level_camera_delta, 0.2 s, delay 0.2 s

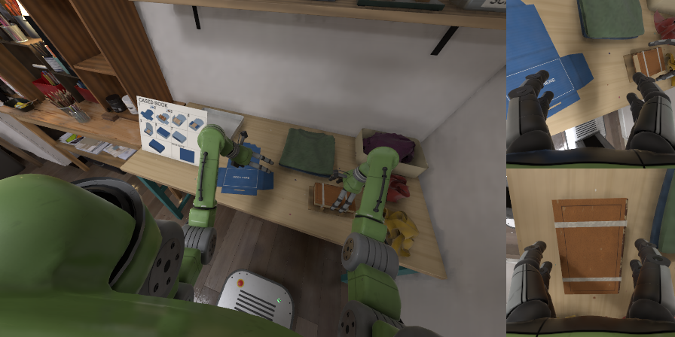R 364 659 364, -20 98 4, 23 0 97, 126, tips 18 -74 147, 18 74 147, -18 74 147, -18 -74 147. L 11 558 451, 54 80 25, 78 -37 -50, 124, tips 18 70 147, 18 -70 147, -18 -70 147, -18 70 147. Base. Camera 737, 0 79 61, 100 0 0

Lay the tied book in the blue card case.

R500520500500500500500t500500500i500500500m500500500r500500500 L500500500500500500501t500500500i500500500m500500500r500500500 B500500500
